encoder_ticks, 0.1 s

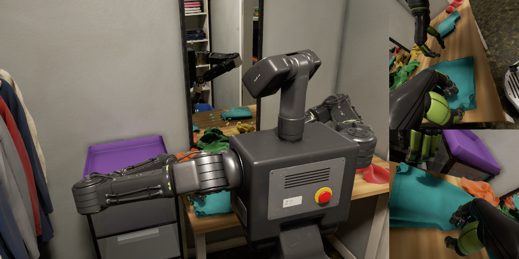R joints 94 32 -115 118 49 -42 56, 410 -11 872, 0 0 -100, 64 77 0, 26, tips 15 27 124, 21 68 126, 4 68 125, -12 68 121, -28 70 109. L joints 52 77 -70 131 84 -47 -19, 326 198 877, 0 0 -100, -37 93 0, 30, tips 15 -24 125, 21 -69 125, 4 -70 125, -13 -69 122, -28 -72 109. Torso joints 409. Base. Camera -602 375 1580, 90 -18 -40, -22 -97 -6
3117,2412,740,3393,2606,1572,2687,26,15,27,124,21,68,126,4,68,125,-12,68,121,-28,70,109,2638,2923,1252,3543,3003,1515,1830,30,15,-24,125,21,-69,125,4,-70,125,-13,-69,122,-28,-72,109,409,0,0,2048

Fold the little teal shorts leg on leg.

3107,2431,767,3465,2557,1483,2782,40,15,19,124,21,74,126,4,75,126,-12,75,121,-28,77,109,2638,2922,1252,3542,3003,1515,1829,30,15,-24,125,21,-69,125,4,-70,125,-13,-69,121,-28,-72,109,409,0,0,2048
